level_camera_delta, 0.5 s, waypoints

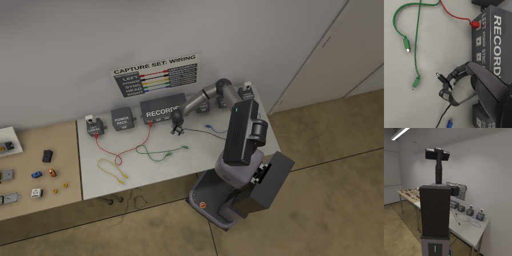R -45 1426 542, 50 79 -37, -63 62 47, 0, tips 15 30 89, 15 48 91, 5 38 53, -8 36 47. Base. Camera 1514, 1 93 38, 100 -1 0

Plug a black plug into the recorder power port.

R453510498497581498500t502517491i504484489m500500500r500500500 B500500500
